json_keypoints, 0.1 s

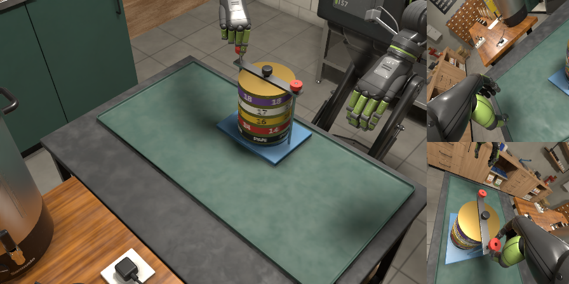R 517 -84 260, 0 -1 -100, 56 83 -1, 14, tips 15 26 124, 15 64 125, 7 45 63, -10 42 56, -22 42 51. L 522 299 263, 0 0 -100, -100 6 0, 53, tips 15 -13 124, 21 -81 125, 4 -80 125, -13 -80 122, -27 -83 110. Camera 1241 614 899, -47 -54 -70, -73 68 -3
{"right": {"points": [516.7, -82.9, 380.1, 507.5, -97.7, 260.2, 526.2, -69.8, 260.0], "thumb": [15.3, 26.0, 124.0], "index": [15.0, 64.4, 125.4], "middle": [6.6, 44.9, 62.6], "ring": [-10.4, 41.9, 56.1], "little": [-22.0, 42.0, 51.3]}, "left": {"points": [521.5, 298.8, 382.7, 485.4, 301.5, 262.6, 558.1, 296.8, 262.8], "thumb": [15.1, -12.7, 123.9], "index": [20.7, -80.7, 125.4], "middle": [4.4, -80.2, 125.3], "ring": [-12.9, -80.3, 121.8], "little": [-27.1, -82.5, 109.6]}}

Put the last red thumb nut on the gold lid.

{"right": {"points": [515.9, -83.6, 379.1, 510.6, -92.6, 259.2, 521.7, -76.0, 259.1], "thumb": [16.1, 40.2, 120.2], "index": [17.1, 50.2, 121.2], "middle": [6.6, 44.4, 62.8], "ring": [-10.1, 41.7, 56.3], "little": [-21.4, 41.2, 51.4]}, "left": {"points": [521.3, 298.8, 382.8, 485.4, 301.4, 262.7, 557.8, 296.7, 262.9], "thumb": [15.2, -12.1, 124.0], "index": [20.7, -80.5, 125.4], "ring": [-12.9, -80.5, 121.8]}}
